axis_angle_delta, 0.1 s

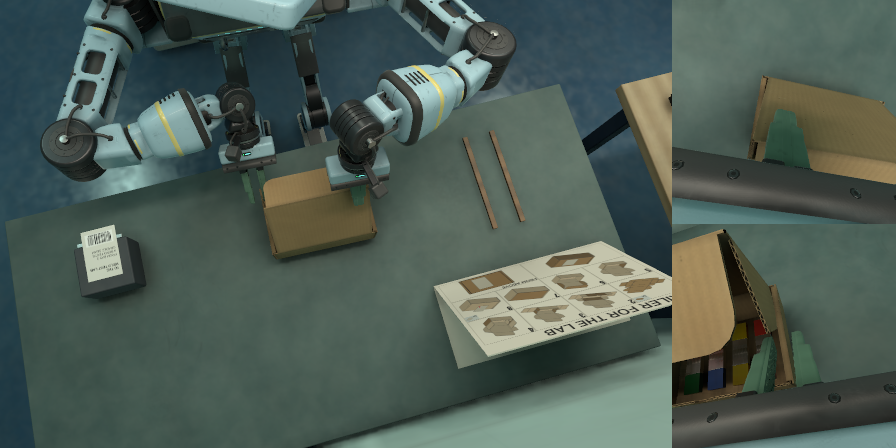R 491 -77 927, 76 0 -65, 0 -100 0, 18. L 560 126 1003, 34 -1 -94, 0 -100 1, 0. Base. Camera 804 20 1986, -20 5 -98, 21 98 1

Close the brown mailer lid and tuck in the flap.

right position: -0.1 -2.2 2.6; rotation: -0.01 1.00 0.00 9.5; gripper: 1.0
left position: -0.1 -0.1 0.0
base: 0.0 0.0 0.0
